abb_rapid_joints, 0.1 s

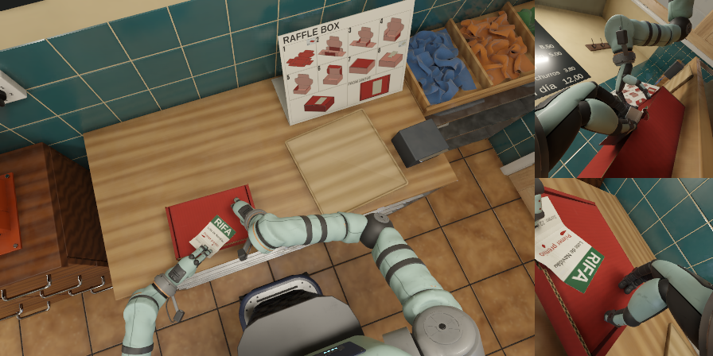R joints 49 18 -53 107 162 111 -161, 436 34 88, 1 0 -100, 95 30 1, 40, tips 12 13 105, 17 65 105, 3 65 105. L joints -4 41 -10 117 121 -46 -59, 372 161 93, 35 -63 -69, -34 61 -72, 0, tips 13 -33 105, 18 -47 106, 4 -43 106. Torso joints 310. Base. Camera 251 31 1010, 28 -10 -95, -33 -94 1
T_ROB_R: MoveAbsJ [48.9,17.5,-53.0,107.4,162.2,110.8,-160.8], vmax, fine, tool0;
T_ROB_R: g_MoveTo 39.7;
T_ROB_R: Set_thumb [12.4,13.0,104.7];
T_ROB_R: Set_index [17.2,65.2,105.4];
T_ROB_R: Set_middle [3.2,65.4,105.1];
T_ROB_L: MoveAbsJ [-4.5,41.0,-10.4,116.9,121.3,-46.3,-58.8], vmax, fine, tool0;
T_ROB_L: g_MoveTo 0.0;
T_ROB_L: Set_thumb [12.9,-32.7,105.2];
T_ROB_L: Set_index [17.6,-47.0,106.1];
T_ROB_L: Set_middle [3.6,-43.3,105.7];
Set_torso [309.6];
Set_base [0.0,0.0,0.0];

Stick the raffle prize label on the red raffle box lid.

T_ROB_R: MoveAbsJ [48.7,17.4,-53.1,106.7,162.5,110.6,-160.9], vmax, fine, tool0;
T_ROB_R: g_MoveTo 40.6;
T_ROB_R: Set_thumb [12.5,13.0,104.7];
T_ROB_R: Set_index [18.1,65.7,105.4];
T_ROB_R: Set_middle [3.3,67.0,105.9];
T_ROB_L: MoveAbsJ [-4.3,41.0,-10.5,116.8,121.3,-46.3,-58.8], vmax, fine, tool0;
T_ROB_L: g_MoveTo 0.5;
T_ROB_L: Set_thumb [13.4,-40.2,102.2];
T_ROB_L: Set_index [17.6,-42.1,103.6];
T_ROB_L: Set_middle [3.6,-41.4,104.1];
Set_base [0.0,-0.1,0.0];
